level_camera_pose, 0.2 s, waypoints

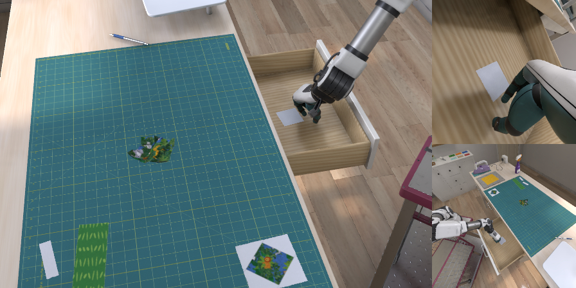R 253 1029 1129, 26 95 14, -64 6 77, 16, tips 15 25 124, 15 68 125, 6 44 74, -10 40 66. Camera 1832, -1 71 70, 100 2 0
R563757532526595514436506577016t500500500i500500500m500500500r500500500

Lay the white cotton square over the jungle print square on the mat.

R555756531526595514436506577016i500500501r500499500
